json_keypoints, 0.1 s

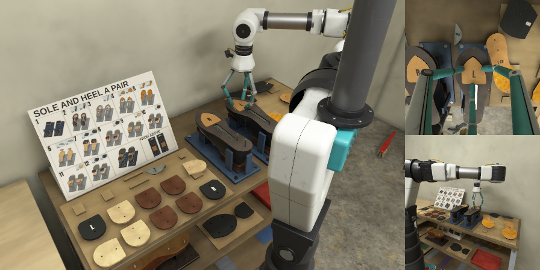R 388 -460 132, -1 -1 -100, -77 -64 1, 49, tips 0 -29 198, 27 16 199, -27 16 199. Base. Camera -67 510 823, 42 -66 -62, -84 -54 0
{"arm": {"points": [388.9, -459.4, 252.2, 414.3, -438.4, 131.8, 361.6, -482.6, 132.6], "thumb": [0.0, -29.3, 198.3], "index": [27.3, 16.1, 199.3], "middle": [-27.2, 15.6, 199.3]}, "base": [0.0, 0.0, 0.000]}

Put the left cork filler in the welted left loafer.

{"arm": {"points": [389.0, -459.5, 252.8, 418.3, -435.1, 132.4, 358.0, -485.8, 133.2], "thumb": [0.0, -37.8, 199.3], "index": [32.9, 19.0, 199.3], "middle": [-32.7, 18.5, 199.3]}}
